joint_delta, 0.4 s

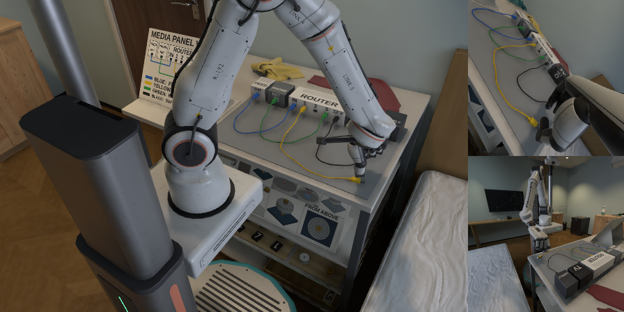R joints 51 21 129 -91 -42 47, 455 -273 60, 9 -11 -99, 93 38 5, 10, tips 24 44 154, 25 90 157, 9 62 105, -14 57 94, -31 55 84. Torso joints 545. Base. Camera -373 -469 797, 59 48 -65, 58 -81 -8

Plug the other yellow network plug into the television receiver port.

R501508508528511473499t500500500i500500500m500500500r500500500l500500500 B500500500
